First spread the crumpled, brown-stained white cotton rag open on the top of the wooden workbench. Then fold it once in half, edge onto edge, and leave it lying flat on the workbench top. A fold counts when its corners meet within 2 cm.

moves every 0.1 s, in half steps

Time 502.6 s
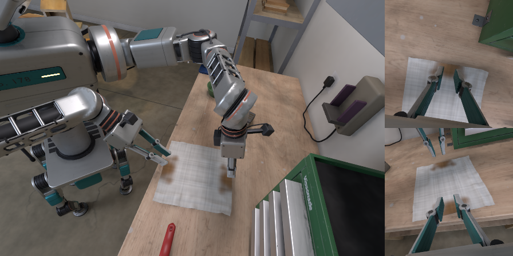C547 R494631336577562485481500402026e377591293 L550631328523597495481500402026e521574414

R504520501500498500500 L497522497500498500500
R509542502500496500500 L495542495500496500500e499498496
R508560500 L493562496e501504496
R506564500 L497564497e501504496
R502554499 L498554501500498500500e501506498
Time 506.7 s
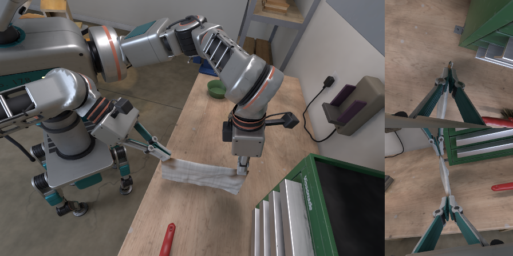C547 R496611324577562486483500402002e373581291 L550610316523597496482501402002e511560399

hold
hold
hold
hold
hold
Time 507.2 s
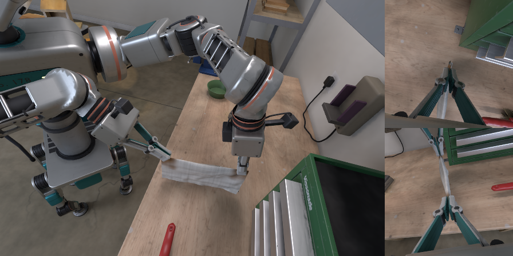C547 R496611324577562486483500402002e373582291 L550611316523597496483501402002e511560399

hold
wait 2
Re504528499
Re508548500
Re511564501
R502502499500498500500e511560503 L501502502498500501500
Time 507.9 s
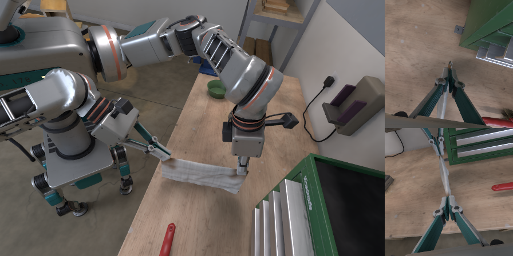C547 R496611324577562487483500401002e374587291 L550611316523597497483501402002e511560399

R502508508496490499500e504538499 L503506512494500502500
R505514519492478500500e496514495 L505512524488500503500
R506520538487468499500e495506495 L507518542484500502500
R508522552485462500500 L510522557480500503500e542530607
R511524568485458500500 L513524575480500503500e541540624
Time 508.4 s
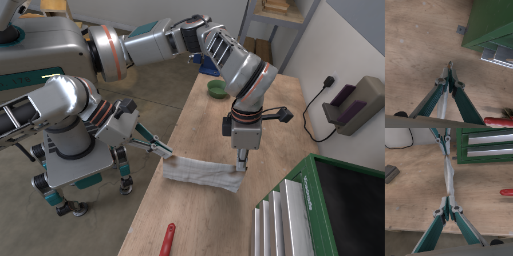C547 R497614329578562494498494400002e375592291 L551613322522597489483493402002e516562410

R514524581485460500500 L515526589481500505500
R516528589487462497500 L516530595483500505500
R515536589489466497500 L514536596485500504500
R513548586491472496500 L513546590487500504500
R512558580493476498500 L513558584490500503500
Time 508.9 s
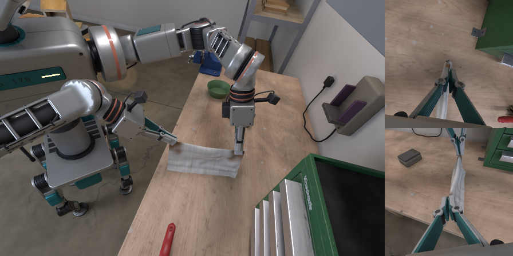C547 R500620346579561509523484404002e379596295 L554620340520595476483480404002e522573437

R513566575493480498500 L513568577492500502500
R512572573494484500500 L512572573492500502500
R511576568495486497500e522554533 L511578568
R509576564496488499500e518570536 L509578564495500504500
R508570552498490499500e513572532 L509572554496500501500
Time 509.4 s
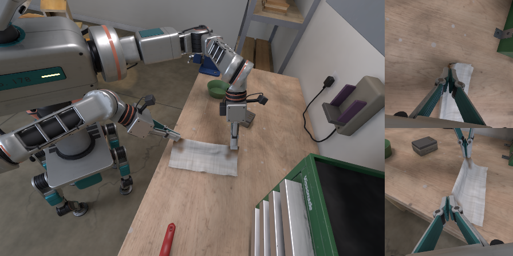C547 R502635361578561516534480408002e384606301 L556635355519594472483475405002e521585454

R506558538498492499515e510564528 L507558540496500501515
R505534524499496498514e505540517 L505534524498500501514
Re503520510
R501500502500500500500 L501500504500500500500
R496490499 L499490502
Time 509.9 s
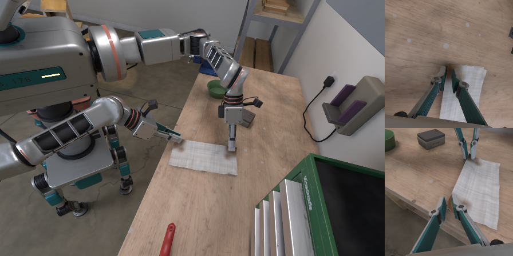C547 R503642366578560518537479409016e385614305 L557642361518594470483473405016e520590460

R487472497e496470487 L497468505
R476452494500500500514e491448475 L494444508500500500513
R471428492e489434470 L493416510
R469412492500500500524 L493398510500500500523
R474410495 L494398510
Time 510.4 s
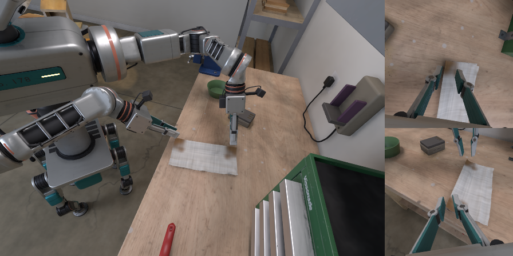C547 R499632365578560517537479409029e383605301 L556630362518593470483473405041e520588461

R480418495 L496408507
R487446497 L497440505
R494472500 L499470502
R500492500
hold
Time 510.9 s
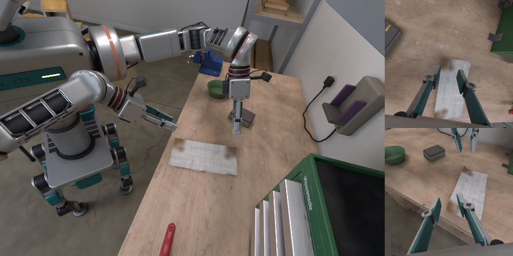C547 R496621364578561518537479409040e383598299 L556618363518594470483473405041e520584459

hold
hold
hold
hold
hold
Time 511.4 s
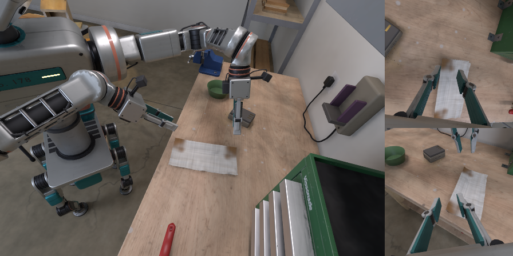C547 R497621364578561518537479409040e383598299 L556618363518594470483473405041e520584459

hold
hold
hold
hold
hold
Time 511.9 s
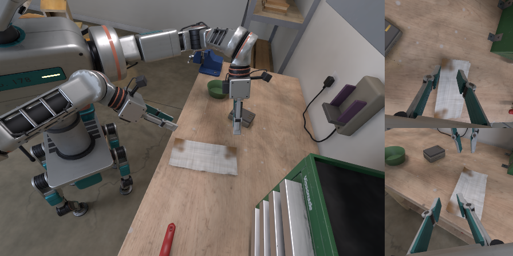C547 R497621364578561518537479409040e383598299 L556618363518594470483473405041e520584459

done
